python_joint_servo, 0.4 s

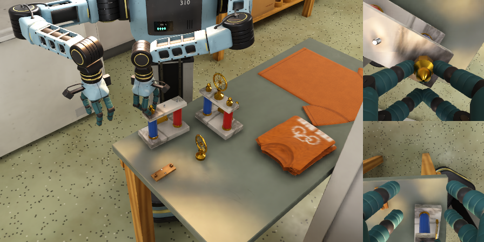R joints 102 67 -97 113 -84 92 16, 436 -282 240, 0 0 -100, -87 -49 0, 49, tips 19 -33 131, 19 33 131, -19 32 131, -19 -32 131. L joints 94 -8 -101 90 -86 78 63, 330 -132 154, 0 0 -100, 82 -57 -1, 15, tips 19 15 130, 19 -16 130, -19 -6 130, -19 4 131. Torso joints 753. Base. Camera 1320 -154 985, -73 11 -67, 15 99 0
right.servo_j([1.786, 1.166, -1.691, 1.966, -1.464, 1.613, 0.285])
right.gripper.move(0.049)
right.move_thumb(0.019, -0.033, 0.131)
right.move_index(0.019, 0.033, 0.131)
right.move_middle(-0.019, 0.032, 0.131)
right.move_ring(-0.019, -0.032, 0.131)
left.servo_j([1.643, -0.144, -1.767, 1.565, -1.495, 1.366, 1.092])
left.gripper.move(0.015)
left.move_thumb(0.019, 0.015, 0.130)
left.move_index(0.019, -0.016, 0.130)
left.move_middle(-0.019, -0.006, 0.130)
left.move_ring(-0.019, 0.004, 0.131)
torso.move(0.753)
base.move(0.000, 0.000, 0.000)

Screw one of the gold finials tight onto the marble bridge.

right.gripper.move(0.050)
right.move_index(0.019, 0.032, 0.132)
left.servo_j([1.640, -0.126, -1.763, 1.604, -1.509, 1.368, 0.742])
left.gripper.move(0.000)
left.move_thumb(0.019, -0.001, 0.122)
left.move_index(0.019, 0.012, 0.115)
left.move_middle(-0.019, 0.023, 0.111)
left.move_ring(-0.019, -0.025, 0.111)
